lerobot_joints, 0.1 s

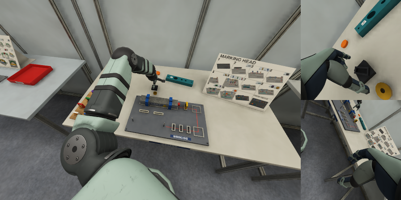R joints 149 36 -66 97 -69 -42 -80, 322 -484 183, 0 0 -100, 57 82 0, 51, tips 12 8 104, 20 71 105, 5 71 105, -8 34 56. L joints 113 29 7 71 16 -1 -7, 623 434 53, 0 0 -100, -88 -48 0, 59, tips 13 11 103, 13 -86 105, 5 -36 62, -8 -34 55. Torso joints 776. Base. Head 40 52. Camera 113 48 653, 47 40 -79, 64 -76 0
{"right_j1.pos": 149.0, "right_j2.pos": 35.8, "right_j3.pos": -66.5, "right_j4.pos": 96.8, "right_j5.pos": -68.9, "right_j6.pos": -41.9, "right_j7.pos": -80.2, "right_grip.pos": 63, "right_thumb_x.pos": 12.3, "right_thumb_y.pos": 7.6, "right_thumb_z.pos": 104.4, "right_index_x.pos": 20.1, "right_index_y.pos": 70.8, "right_index_z.pos": 105.3, "right_middle_x.pos": 5.0, "right_middle_y.pos": 70.9, "right_middle_z.pos": 105.3, "right_ring_x.pos": -8.2, "right_ring_y.pos": 33.9, "right_ring_z.pos": 55.6, "left_j1.pos": 112.7, "left_j2.pos": 28.7, "left_j3.pos": 7.0, "left_j4.pos": 71.0, "left_j5.pos": 16.1, "left_j6.pos": -0.8, "left_j7.pos": -7.5, "left_grip.pos": 73, "left_thumb_x.pos": 13.1, "left_thumb_y.pos": 10.6, "left_thumb_z.pos": 102.9, "left_index_x.pos": 13.0, "left_index_y.pos": -85.9, "left_index_z.pos": 104.8, "left_middle_x.pos": 5.4, "left_middle_y.pos": -36.3, "left_middle_z.pos": 62.1, "left_ring_x.pos": -8.3, "left_ring_y.pos": -34.2, "left_ring_z.pos": 55.4, "t1.pos": 776.5, "forward.pos": 0.0, "left.pos": 0.0, "turn_left.pos": 0.0, "pan.pos": 40.1, "tilt.pos": 51.6}

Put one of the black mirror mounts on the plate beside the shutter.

{"right_j1.pos": 149.0, "right_j2.pos": 35.8, "right_j3.pos": -66.5, "right_j4.pos": 96.8, "right_j5.pos": -68.9, "right_j6.pos": -41.9, "right_j7.pos": -80.3, "right_grip.pos": 63, "right_thumb_x.pos": 12.4, "right_thumb_y.pos": 6.8, "right_thumb_z.pos": 104.5, "right_index_x.pos": 20.2, "right_index_y.pos": 70.9, "right_index_z.pos": 105.3, "right_middle_x.pos": 5.0, "right_middle_y.pos": 71.1, "right_middle_z.pos": 105.3, "right_ring_x.pos": -8.2, "right_ring_y.pos": 33.8, "right_ring_z.pos": 55.7, "left_j1.pos": 112.8, "left_j2.pos": 28.8, "left_j3.pos": 7.0, "left_j4.pos": 71.1, "left_j5.pos": 16.1, "left_j6.pos": -0.8, "left_j7.pos": -7.5, "left_grip.pos": 71, "left_thumb_x.pos": 13.1, "left_thumb_y.pos": 7.7, "left_thumb_z.pos": 103.4, "left_index_x.pos": 13.0, "left_index_y.pos": -86.6, "left_index_z.pos": 104.1, "left_middle_x.pos": 5.4, "left_middle_y.pos": -36.4, "left_middle_z.pos": 62.2, "left_ring_x.pos": -8.3, "left_ring_y.pos": -34.2, "left_ring_z.pos": 55.3, "t1.pos": 776.5, "forward.pos": 0.1, "left.pos": 0.3, "turn_left.pos": 0.0, "pan.pos": 40.1, "tilt.pos": 51.6}
